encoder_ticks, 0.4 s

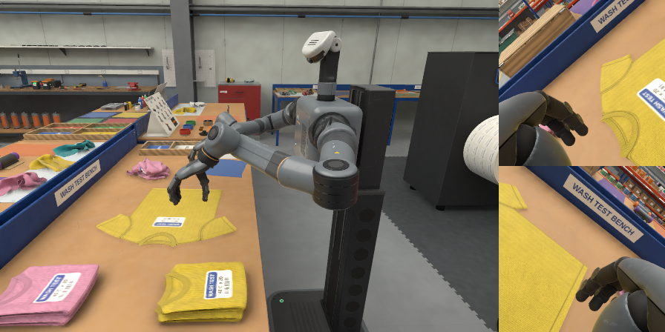R joints 23 66 -35 134 34 -81 66, 517 -207 134, 0 0 -100, 100 -8 0, 64, tips 17 8 124, 27 88 125, 6 90 124, -16 89 121. L joints 27 83 -30 138 53 -71 60, 510 226 188, -1 0 -100, -100 7 1, 66, tips 17 -6 124, 27 -88 125, 6 -88 125, -16 -88 121. Torso joints 650. Base. Camera 375 1086 606, -5 -94 -35, -100 5 1
2312,2799,1648,3576,2430,1122,2804,64,17,8,124,27,88,125,6,90,124,-16,89,121,2355,2987,1711,3621,2648,1238,2734,66,17,-6,124,27,-88,125,6,-88,125,-16,-88,121,650,0,0,2048

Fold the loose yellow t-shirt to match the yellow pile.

2284,2780,1612,3548,2372,1162,2808,55,17,12,124,27,83,125,6,84,124,-16,82,121,2395,2833,1559,3539,2475,1228,2752,58,17,-10,124,27,-83,125,6,-83,125,-16,-82,121,650,0,0,2048
